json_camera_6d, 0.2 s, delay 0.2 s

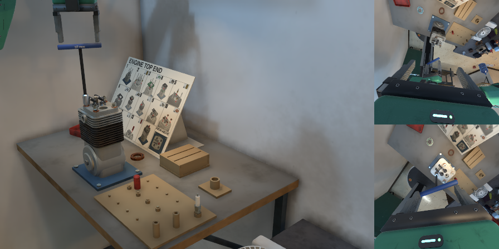R -302 -243 1121, 1 93 37, 100 -2 3, 90. L -168 -445 1240, -27 95 -13, 79 14 -60, 110. Base. Camera 610, -1 -93 -38
{"right": {"position": [-0.302, -0.243, 1.121], "rotation": [-0.034, -0.373, 0.927, 0.999, -0.021, 0.028], "gripper": 0.090}, "left": {"position": [-0.168, -0.445, 1.240], "rotation": [0.554, 0.265, 0.789, 0.788, 0.137, -0.600], "gripper": 0.110}, "base": [0.000, 0.000, 0.000]}

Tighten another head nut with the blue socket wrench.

{"right": {"position": [-0.302, -0.227, 1.127], "rotation": [-0.622, -0.285, 0.729, 0.783, -0.237, 0.575], "gripper": 0.090}, "left": {"position": [-0.168, -0.445, 1.241], "rotation": [0.554, 0.265, 0.789, 0.788, 0.137, -0.600], "gripper": 0.110}, "base": [0.000, 0.000, 0.000]}
